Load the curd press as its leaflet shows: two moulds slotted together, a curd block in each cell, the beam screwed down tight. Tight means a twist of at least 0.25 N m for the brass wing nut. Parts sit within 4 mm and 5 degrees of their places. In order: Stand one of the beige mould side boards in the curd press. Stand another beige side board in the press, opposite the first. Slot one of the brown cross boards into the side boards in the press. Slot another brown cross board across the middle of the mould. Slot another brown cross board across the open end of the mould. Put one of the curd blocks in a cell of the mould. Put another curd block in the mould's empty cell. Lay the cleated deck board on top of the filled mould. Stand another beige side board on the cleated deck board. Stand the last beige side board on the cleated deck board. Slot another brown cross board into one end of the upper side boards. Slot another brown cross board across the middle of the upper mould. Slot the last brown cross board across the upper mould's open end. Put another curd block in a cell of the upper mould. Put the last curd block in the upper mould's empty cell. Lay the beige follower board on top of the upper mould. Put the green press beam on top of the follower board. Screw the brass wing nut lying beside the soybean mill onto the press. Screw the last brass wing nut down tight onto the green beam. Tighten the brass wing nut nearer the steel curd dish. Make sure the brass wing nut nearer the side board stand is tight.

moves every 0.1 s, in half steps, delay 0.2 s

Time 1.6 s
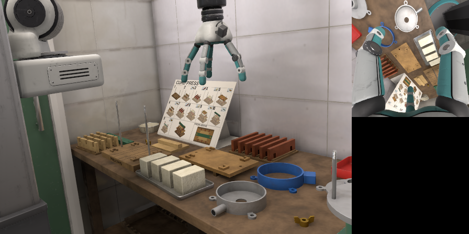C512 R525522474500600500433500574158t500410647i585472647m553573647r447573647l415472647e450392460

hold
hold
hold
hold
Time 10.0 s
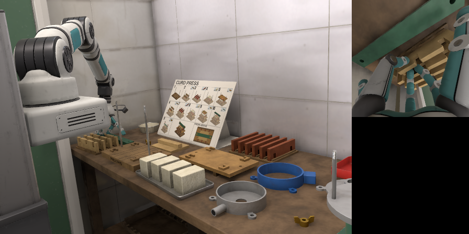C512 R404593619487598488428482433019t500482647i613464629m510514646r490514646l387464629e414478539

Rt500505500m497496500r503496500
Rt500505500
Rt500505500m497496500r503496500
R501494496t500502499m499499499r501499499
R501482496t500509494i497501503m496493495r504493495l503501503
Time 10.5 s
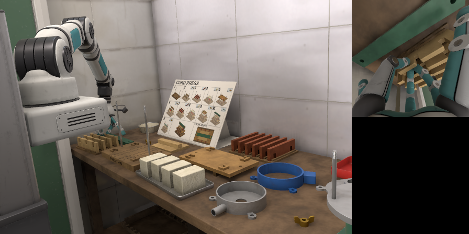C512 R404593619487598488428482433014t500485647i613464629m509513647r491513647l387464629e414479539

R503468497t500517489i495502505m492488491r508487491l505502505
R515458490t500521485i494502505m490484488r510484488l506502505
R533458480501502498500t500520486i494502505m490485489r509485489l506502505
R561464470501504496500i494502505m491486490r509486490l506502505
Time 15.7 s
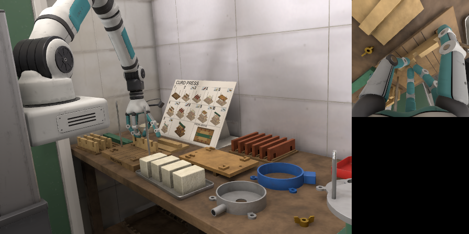C512 R455585571501599489421494440014t500485646i589471645m509512645r492512645l406470644e435442516

R467480586500496506500i515495490m501501501l488496490
R452480594500494508500i511496492m501501501r499501501l490497492
R433486589502494509500i507498494
R412496566502494509500i504499496l496499497
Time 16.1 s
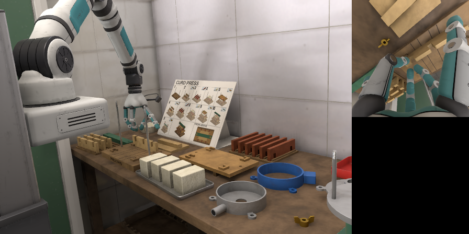C512 R450580585497599488422491438017t500483646i605466636m510513646r490513646l395465635e433447521

R396508543502496509500i503499497
R387516524502496507500i504499496
R389520510503496505500i504499496
R405518506501498504500
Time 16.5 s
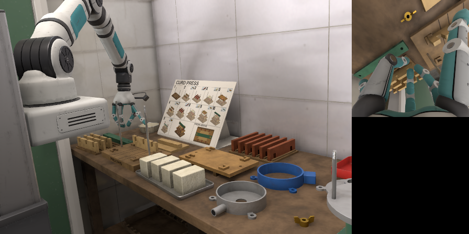C512 R431580600491599488426486435018t500483646i610465632m510514647r490514647l387463629e425455528

R426516504501498504500
R456518502i502499498
R480520498501500502500
R495512496i503499497
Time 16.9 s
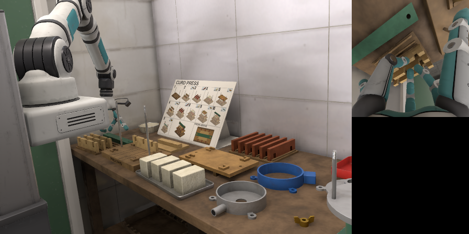C512 R412584603489599488427484433018t500483646i611464631m510514647r490514647l387463629e416458530

R499502498
hold
hold
R501510496
R503524497499500502500
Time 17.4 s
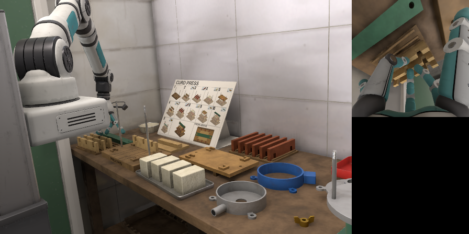C512 R407587603488599489428483433018t500483646i611464631m510514647r490514647l387463629e415460531

R501528498
R501524498
hold
R501502496
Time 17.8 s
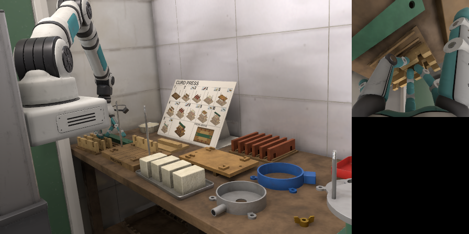C512 R408591603487598488428482433018t500483646i611464631m510514647r490514647l387463629e415463533

hold
hold
Rt500501501i502499498m499499500r501499500
Rt500504501m497496500r503496500
hold
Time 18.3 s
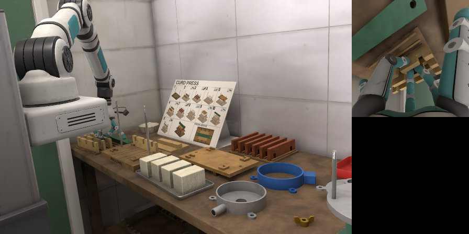C512 R408593603487598488428482433018t500483646i611464631m510514647r490514647l387463629e415464533

Rt500506500m497496500r503496500
R499494498t500502499m499499499r501499499
R499484498t500509494i499500501m495493495r505493495l501500501
R499468496t500517488i496501504m491487490r509487490l504501504
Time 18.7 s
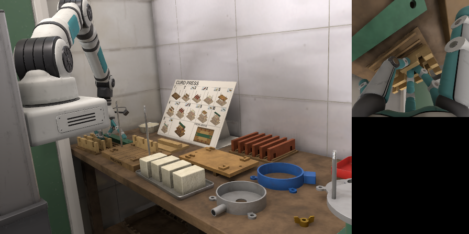C512 R408593603487598488428483433012t500486648i613463629m508512648r492512648l387463629e415464533

R494444484501502498500t500522485i493502506m489484488r511484488l507502506
R488426469503504497500t500520487i493502506m491484489l507502506
R477422443504506495500i494502505r510485489l506502505
R471426421504506493500i494502505l506502505
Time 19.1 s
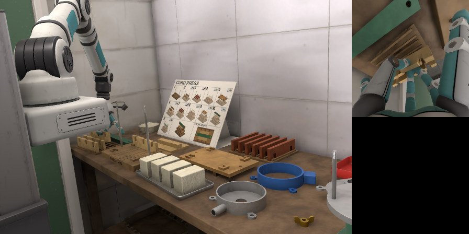C512 R407585601488599489427484434008t500488646i608465634m506510646r493510646l392465634e415459531

R473434407507508491500i495502504m492485490l506502504
R485442402506508493500
R513464404504506495500
R543488408503504497500t500520487r509485490l504502503
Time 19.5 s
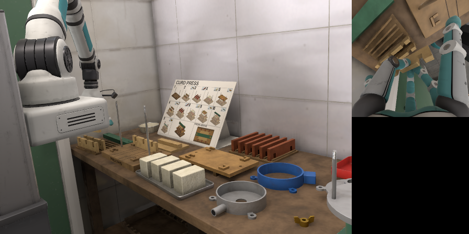C512 R401570584493600494423491437008t500488646i601467639m506510646r493510646l400467640e411439516

R567512417501502498500l506502503
R581526428
R588534432
R590536432m493485490r508485489l504501502
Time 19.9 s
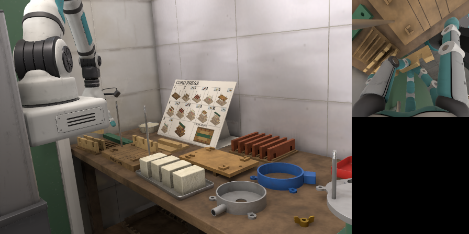C512 R410568567495600497421494439008t500488646i600467640m506510646r493510646l403469642e414428503

R592536435
R587534436
R574530444
R559526455
